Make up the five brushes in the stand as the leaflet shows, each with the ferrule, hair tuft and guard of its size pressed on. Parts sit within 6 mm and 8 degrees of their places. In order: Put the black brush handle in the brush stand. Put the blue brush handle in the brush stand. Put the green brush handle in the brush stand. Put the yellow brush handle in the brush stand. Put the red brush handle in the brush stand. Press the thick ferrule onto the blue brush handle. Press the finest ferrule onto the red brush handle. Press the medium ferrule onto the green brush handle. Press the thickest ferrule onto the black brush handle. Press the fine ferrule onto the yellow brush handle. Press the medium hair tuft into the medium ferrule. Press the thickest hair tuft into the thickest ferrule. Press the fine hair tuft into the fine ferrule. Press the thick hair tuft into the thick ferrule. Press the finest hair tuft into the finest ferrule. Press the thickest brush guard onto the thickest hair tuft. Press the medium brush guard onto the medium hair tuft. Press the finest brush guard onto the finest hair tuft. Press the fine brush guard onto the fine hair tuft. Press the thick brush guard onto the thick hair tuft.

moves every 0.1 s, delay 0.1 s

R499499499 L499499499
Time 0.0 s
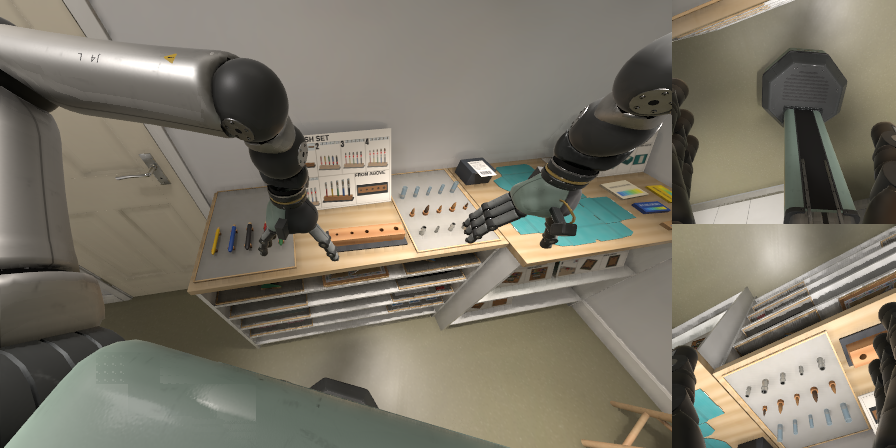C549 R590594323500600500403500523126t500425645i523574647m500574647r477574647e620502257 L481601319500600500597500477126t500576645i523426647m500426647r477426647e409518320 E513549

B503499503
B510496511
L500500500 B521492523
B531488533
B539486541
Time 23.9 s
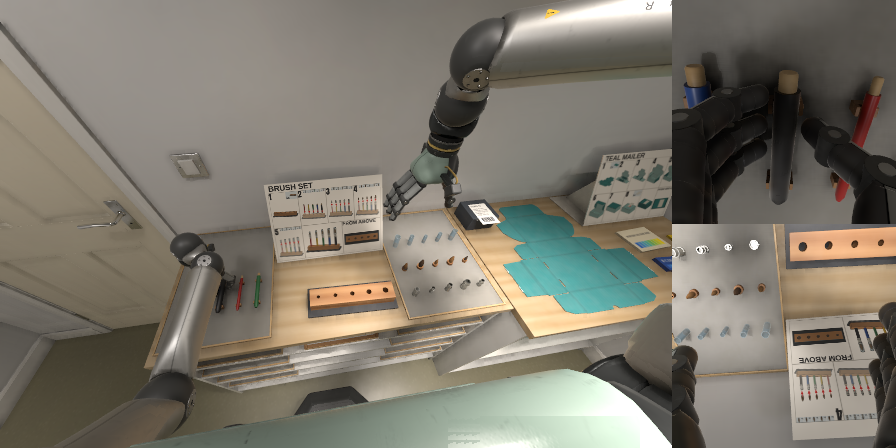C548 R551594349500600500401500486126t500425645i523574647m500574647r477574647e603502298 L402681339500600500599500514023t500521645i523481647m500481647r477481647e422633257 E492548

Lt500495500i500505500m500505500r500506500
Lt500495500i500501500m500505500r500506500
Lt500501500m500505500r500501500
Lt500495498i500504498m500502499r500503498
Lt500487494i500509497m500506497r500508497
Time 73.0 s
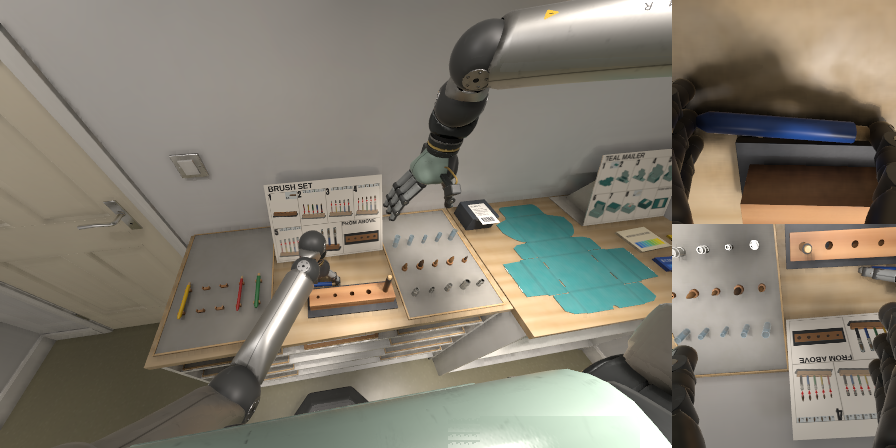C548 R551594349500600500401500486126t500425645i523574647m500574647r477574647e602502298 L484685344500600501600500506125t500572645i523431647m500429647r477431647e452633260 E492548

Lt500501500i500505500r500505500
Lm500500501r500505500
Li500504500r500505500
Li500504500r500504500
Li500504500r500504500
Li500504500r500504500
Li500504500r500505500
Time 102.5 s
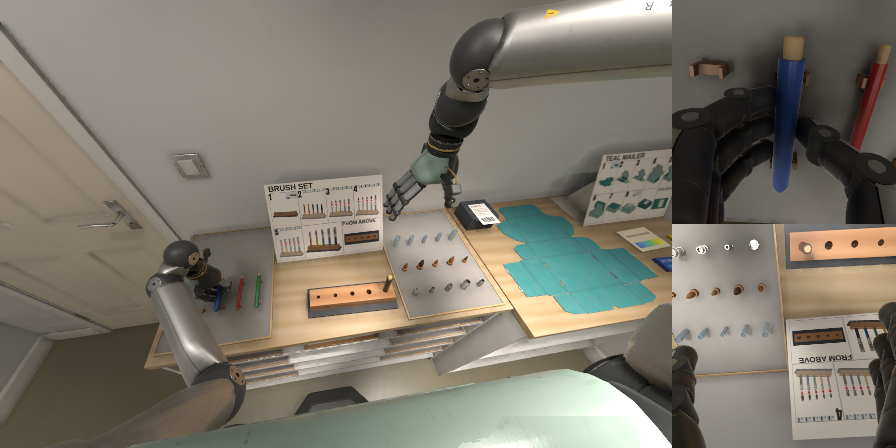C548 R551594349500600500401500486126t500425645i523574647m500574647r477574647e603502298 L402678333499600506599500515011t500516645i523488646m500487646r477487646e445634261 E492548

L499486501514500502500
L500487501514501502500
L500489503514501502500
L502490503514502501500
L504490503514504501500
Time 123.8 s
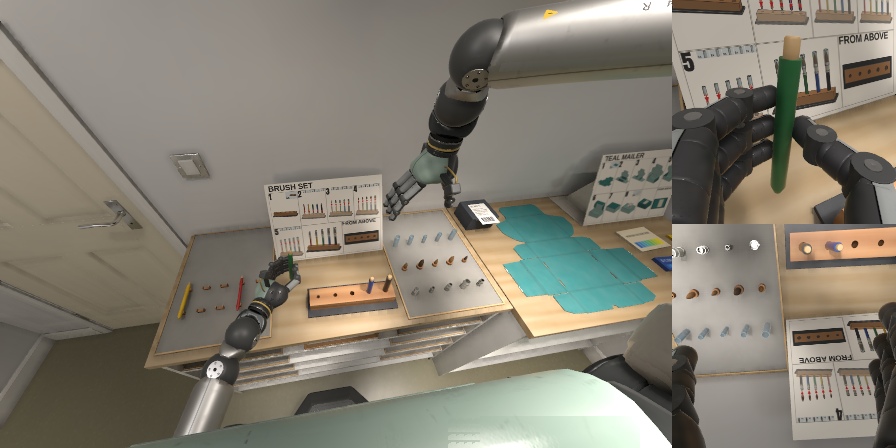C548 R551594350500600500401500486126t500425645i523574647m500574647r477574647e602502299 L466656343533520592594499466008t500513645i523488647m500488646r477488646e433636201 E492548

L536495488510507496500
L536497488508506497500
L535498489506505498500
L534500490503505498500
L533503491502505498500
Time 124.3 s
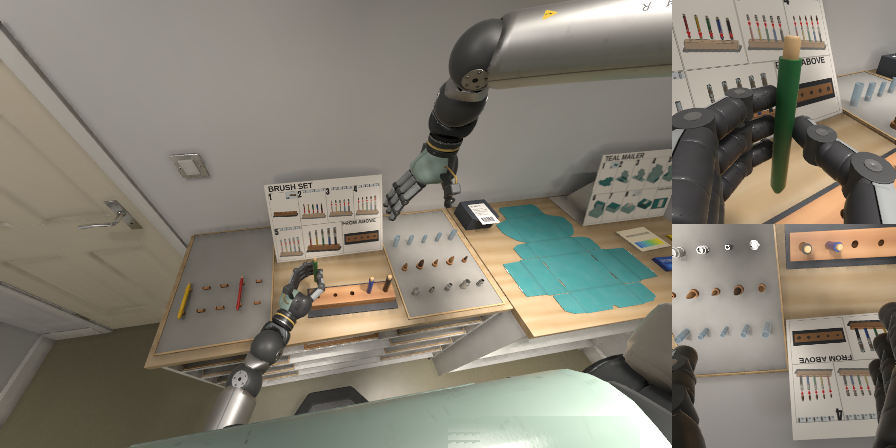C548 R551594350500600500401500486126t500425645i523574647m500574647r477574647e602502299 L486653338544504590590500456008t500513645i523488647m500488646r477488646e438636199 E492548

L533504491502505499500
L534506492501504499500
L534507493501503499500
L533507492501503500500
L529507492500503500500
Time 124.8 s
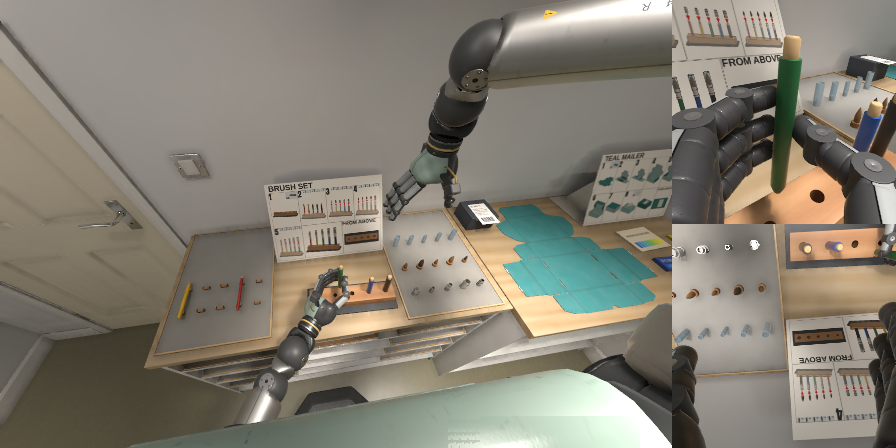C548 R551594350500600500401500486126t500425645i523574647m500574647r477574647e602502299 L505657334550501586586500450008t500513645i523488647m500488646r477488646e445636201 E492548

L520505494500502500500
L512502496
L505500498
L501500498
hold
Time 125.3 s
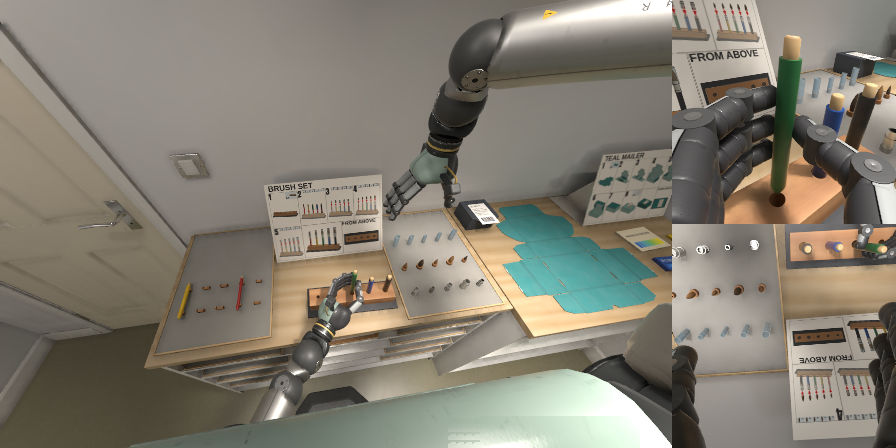C548 R551594350500600500401500486126t500425645i523574647m500574647r477574647e602502299 L513659332552501585585500448008t500513645i523488647m500488646r477488646e449636201 E492548

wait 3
L498500499
hold
L498501499
L498502499500500499500
L498502498
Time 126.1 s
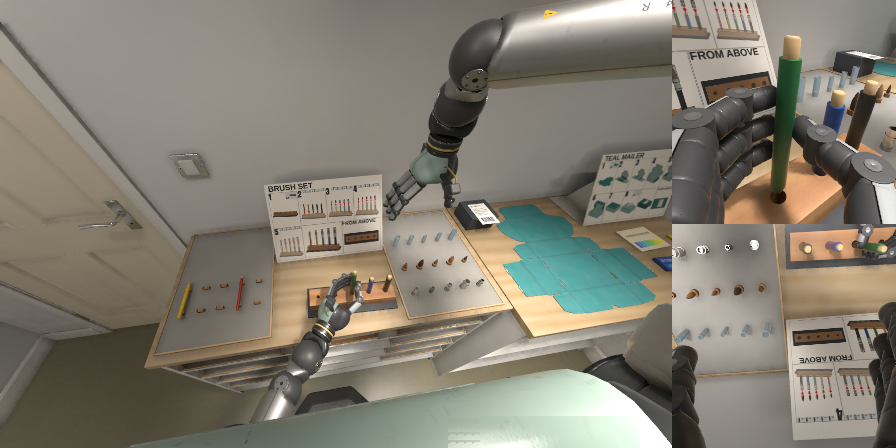C548 R551594350500600500401500486126t500425645i523574647m500574647r477574647e602502299 L513660332552501585585500448008t500513645i523488647m500488646r477488646e448636201 E492548

L499502498
L499503499
L499503499
L498503499
L499503499
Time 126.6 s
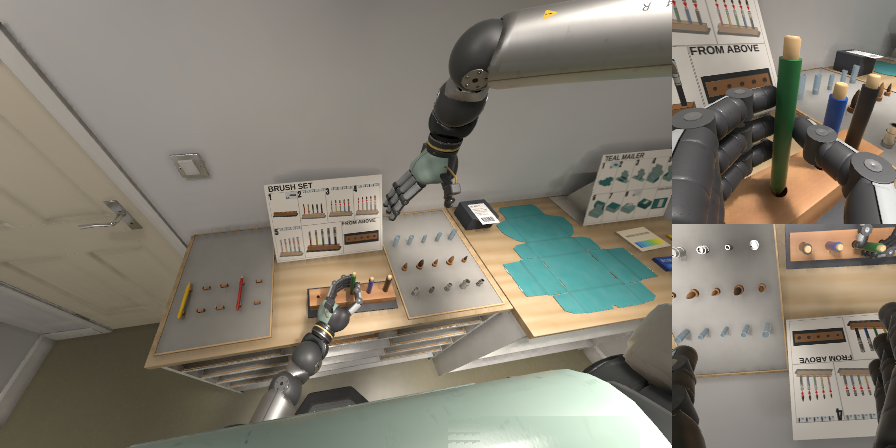C548 R551594350500600500401500486126t500425645i523574647m500574647r477574647e602502299 L513662331552500585585499448008t500513645i523488647m500488646r477488646e448637202 E492548

L499503499
L500504499
L500504499
L499504499
L498505499
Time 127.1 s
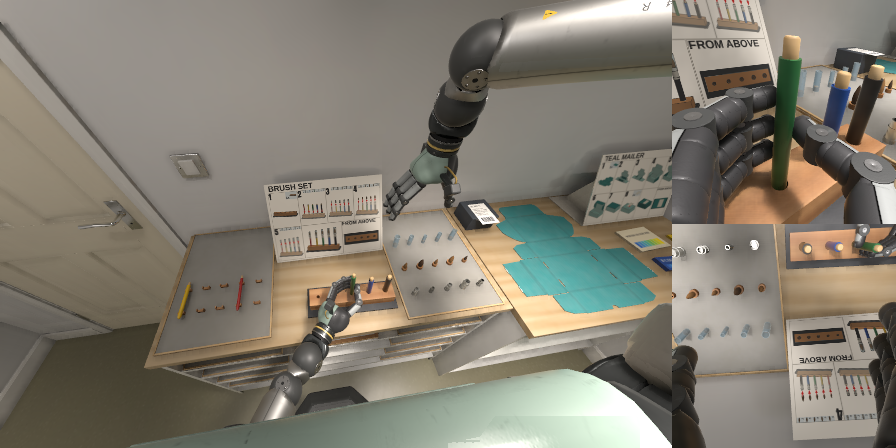C548 R551594350500600500401500486126t500425645i523574647m500574647r477574647e602502299 L513664331552500585585499448008t500513645i523488647m500488646r477488646e448637203 E492548

L498505499
L499505499
L499505499
L499504498
L499503499
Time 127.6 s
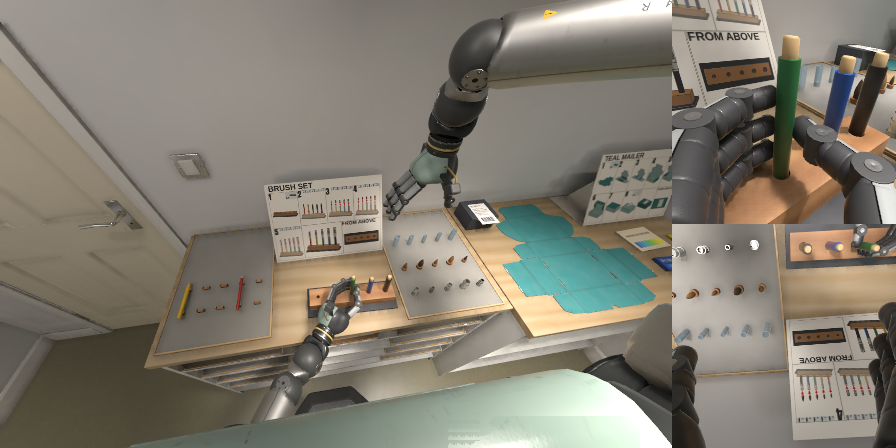C548 R551594350500600500401500486126t500425645i523574647m500574647r477574647e602502299 L513667331552500585585499448008t500513645i523488647m500488646r477488646e448637204 E492548

L499502499
hold
hold
Lt500491497i500506498m500504498r500504499
Lt500498500i500501500m500501500r500501500
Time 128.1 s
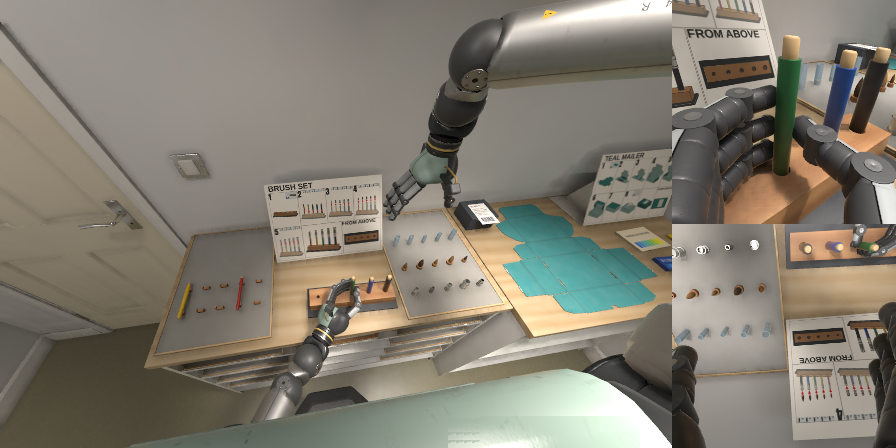C548 R551594350500600500401500486126t500425645i523574647m500574647r477574647e602502299 L513668331552500585585499448008t500513645i523488647m500488646r477488646e448637204 E492548

Lt500501500i500499500m500499500r500499500
hold
Lt500500499i500499500m500499500r500499500
Lt500501500i500499500m500499500r500499500
Lt500503500i500496500m500496500r500496500
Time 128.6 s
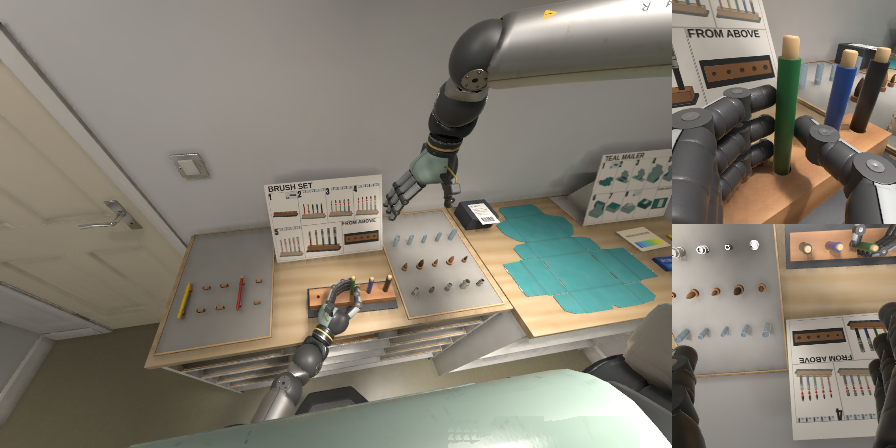C548 R551594350500600500401500486126t500425645i523574647m500574647r477574647e602502299 L513668331552500585585499448012t500516646i523486647m500486647r477487647e448637204 E492548

Lt500508499i500493499m500493500r500493500
Lt500510499i500491499m500490500r500490500
Lm500493500
hold
Lt500502500
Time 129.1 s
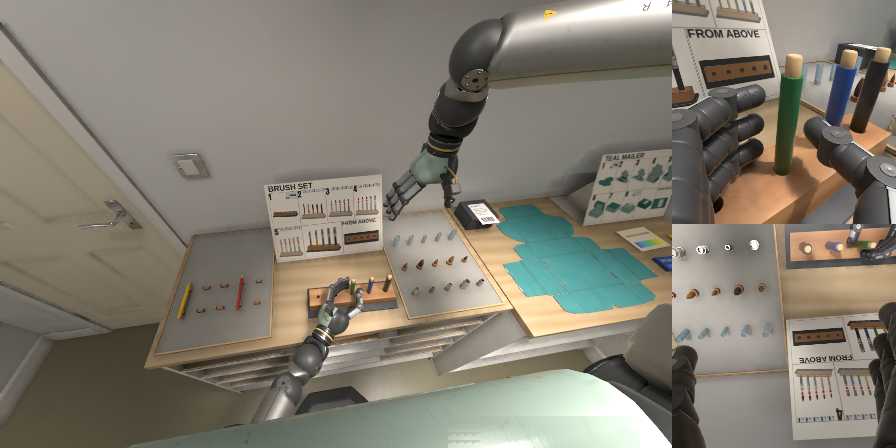C548 R551594350500600500401500486126t500425645i523574647m500574647r477574647e602502299 L513668331552500585585499448030t500525645i523477647m500477647r477477647e448637204 E492548

hold
hold
L499499498
L497499496
L495498492
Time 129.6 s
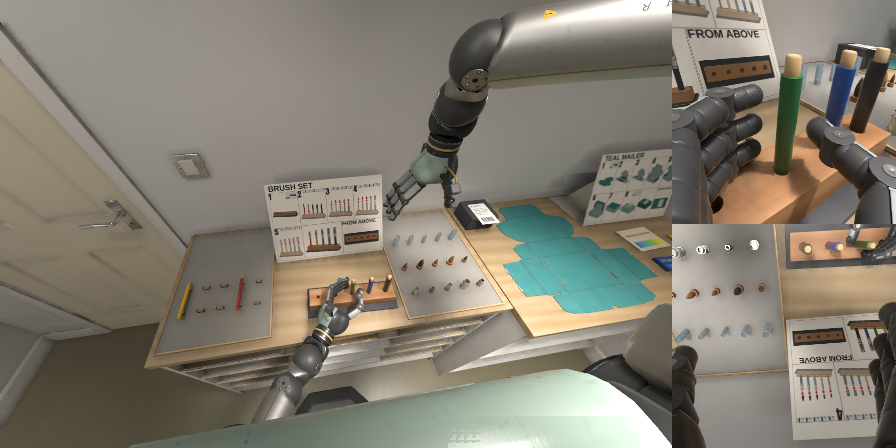C548 R551594350500600500401500486126t500425645i523574647m500574647r477574647e602502298 L512668331552500585585499448032t500526645i523476647m500476647r477476647e448637204 E492548

L492497488
L491497486
L492498488
L495499491
hold
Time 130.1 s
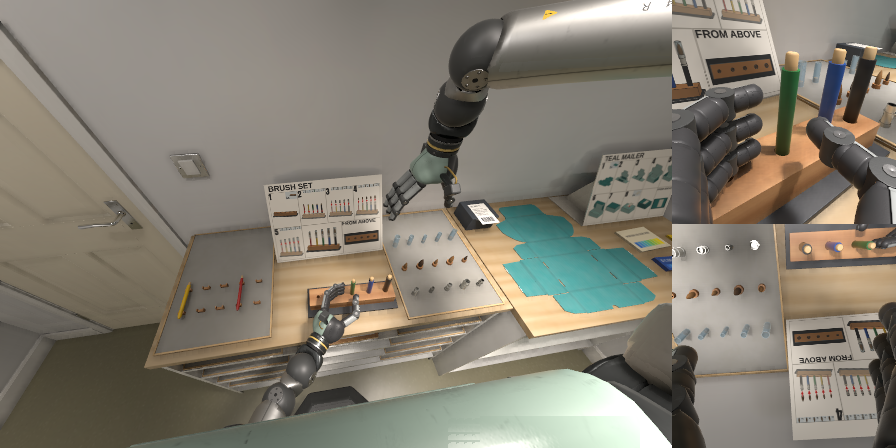C548 R551594350500600500401500486126t500425645i523574647m500574647r477574647e602502299 L509667326552500585585499448032t500526645i523476647m500476647r477476647e445636199 E492548

hold
hold
L499499499
L498498498
L494498497501499500500
L487497496501497500500
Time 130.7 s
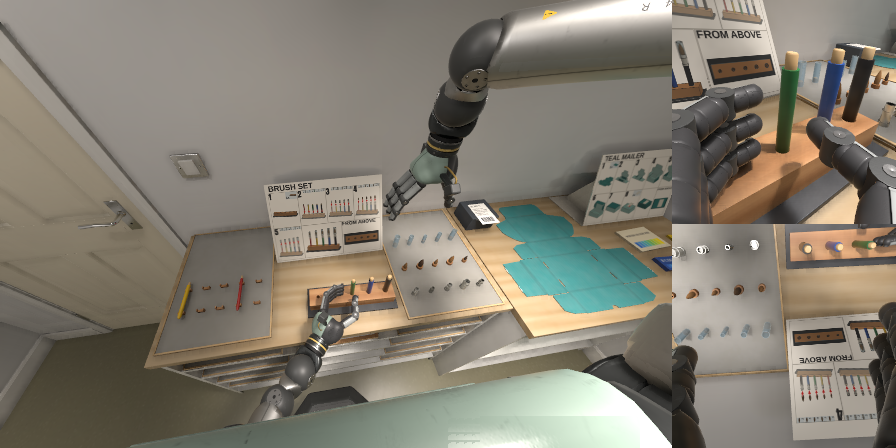C548 R551594350500600500401500486126t500425645i523574647m500574647r477574647e602502299 L508667325552500585585499448032t500526645i523476647m500476647r477476647e445635197 E492548

L478494494501495500500
L469492493501494500500
L462492493500493500500
L458492494500492500500
L456492495499492501500
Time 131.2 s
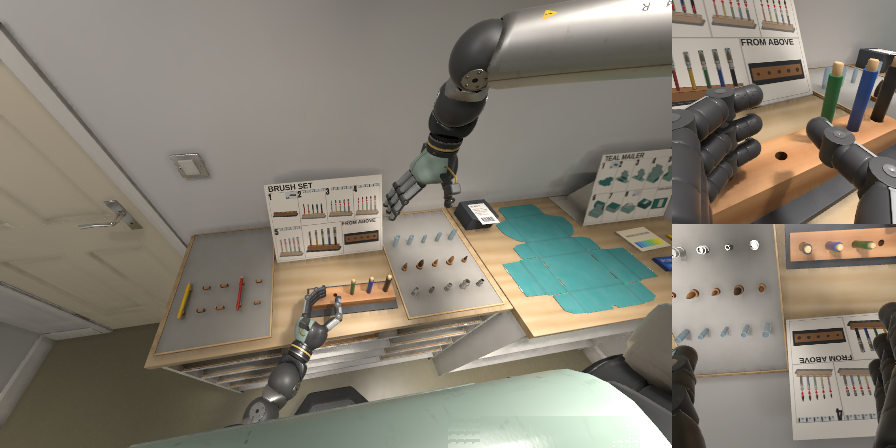C548 R551594350500600500401500486126t500425645i523574647m500574647r477574647e602502299 L493664322543500590590500457032t500526645i523476647m500476647r477476647e442632190 E492548

L455492498498492501500
L455491501498492501500
L456492503497492501500
L457494503496492501500
L457496504496492501500
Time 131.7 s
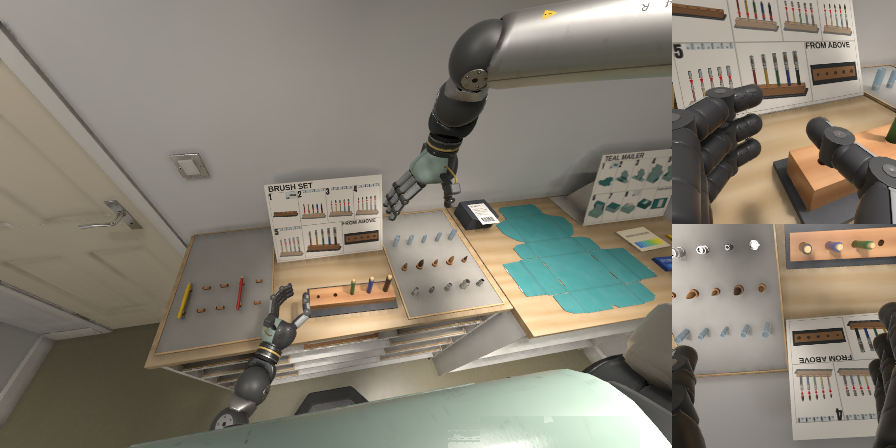C548 R551594350500600500401500486126t500425645i523574647m500574647r477574647e602502299 L469660323529505595596500471032t500526645i523476647m500476647r477476647e438628183 E492548

L458497505496492501500e491498498
L459497505495492501500
L460498505495492500500
L460499506494491500500
L458499509493489500500
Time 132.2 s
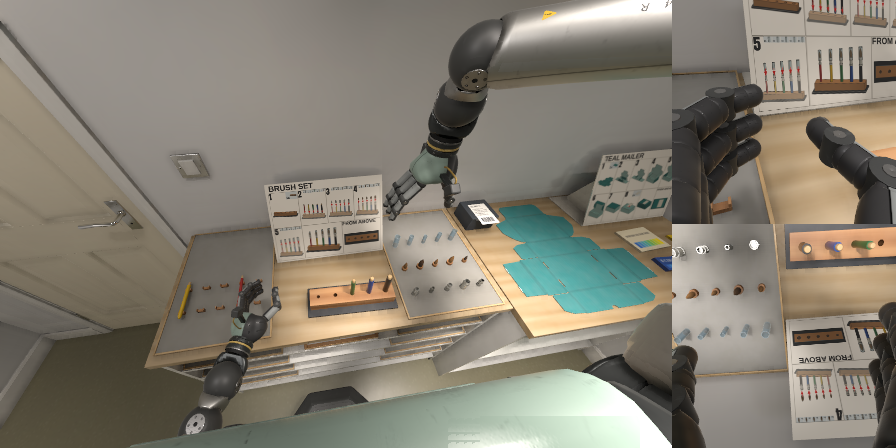C548 R551594350500600500401500486126t500425645i523574647m500574647r477574647e602502299 L446659326515515598599499485032t500526645i523476647m500476647r477476647e434627181 E492548

L458499511492488500500
L456499512490487499500
L456499512489486499500
L457500512488486499500
L459500512488486498500
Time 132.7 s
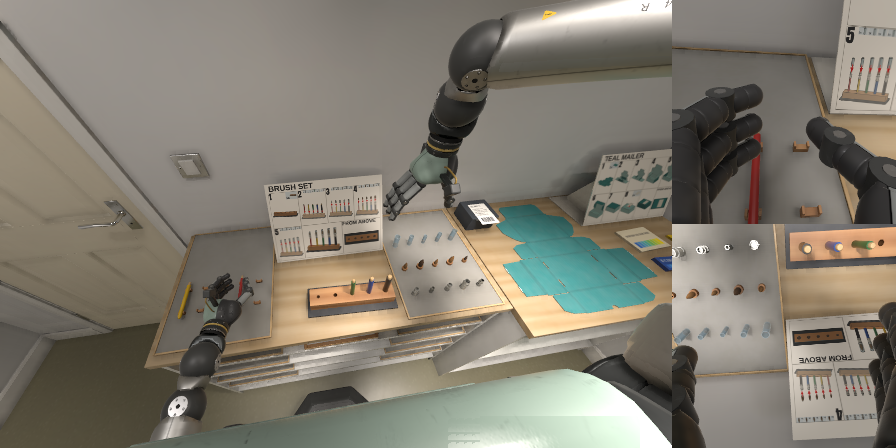C548 R551594350500600500401500486126t500425645i523574647m500574647r477574647e602502299 L422659332492532594600498509032t500526645i523476647m500476647r477476647e435630187 E492548

L460500512487486497500
L462500510487488497500
L464500509487489498500
L467501507486491498500
L470502504486493497500
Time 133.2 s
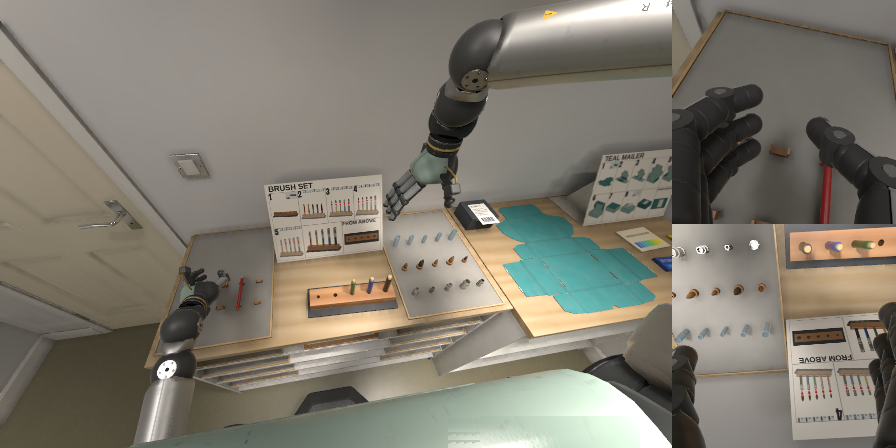C548 R551594350500600500401500486126t500425645i523574647m500574647r477574647e602502299 L401660338474554580595498532032t500526645i523476647m500476647r477476647e434636201 E492548

L472503501487495496500
L475504499487497496500
L475505496487500496500
L476506494487502496500
L478508492486503495500
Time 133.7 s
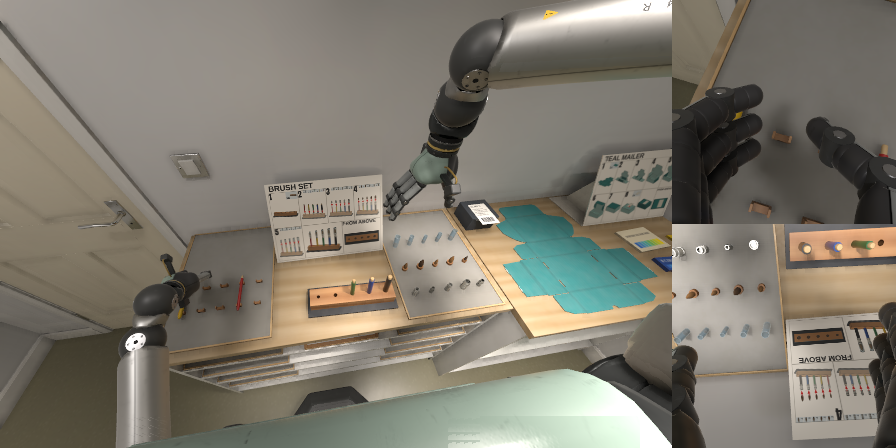C548 R551594350500600500401500486126t500425645i523574647m500574647r477574647e603502298 L386664338475574563593500537032t500526645i523476647m500476647r477476647e431640218 E492548

L479509492485505495500e517499562
L481509492485506495500
L484509493485506495500
L487510494485507495500
L489510494484507495500
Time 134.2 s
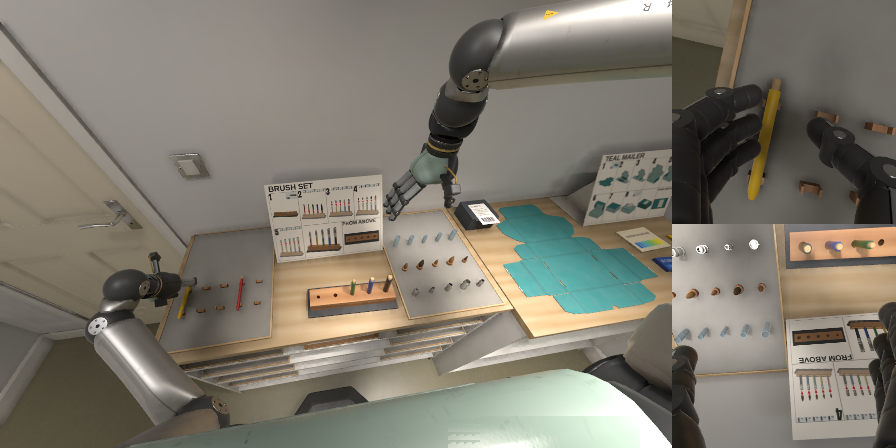C548 R551595349500600500401500486126t500425645i523574647m500574647r477574647e603502298 L376669333487590542596500528032t500526645i523476647m500476647r477476647e439638248 E492548

L492510494484506495500
L496510494483505496500
L499511494483504497500
L501512495484504498500
L501511497486504498500
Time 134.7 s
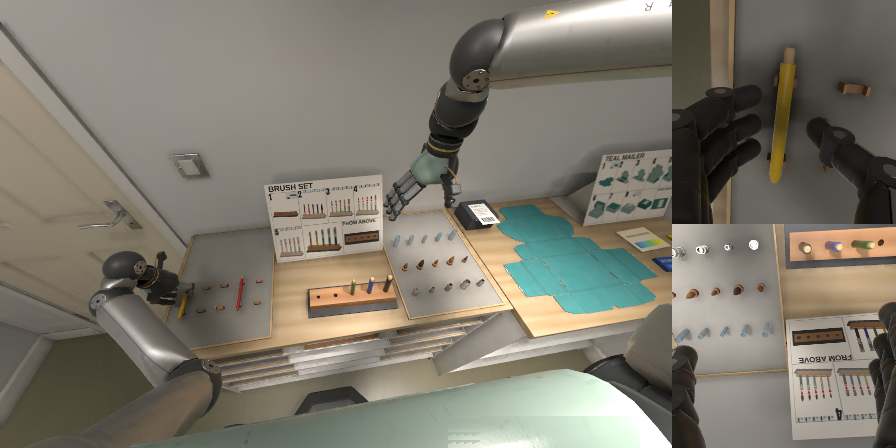C548 R551594349500600500401500486126t500425645i523574647m500574647r477574647e603502298 L373676330498599514598499518032t500526645i523476647m500476647r477476647e433633262 E492548

L500510498490502498500e483494507
L500509498495500499500
L500507498498500500500
L500506498
L500503499
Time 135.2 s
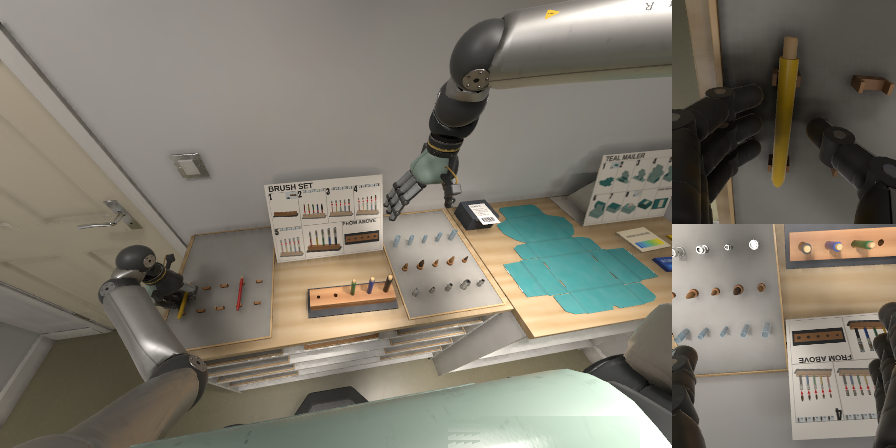C548 R551594349500600500401500486126t500425645i523574647m500574647r477574647e603502298 L373682329500600500599500515032t500526645i523476647m500476647r477476647e426631264 E492548

L500501499
hold
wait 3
L501499499
L502499499
hold
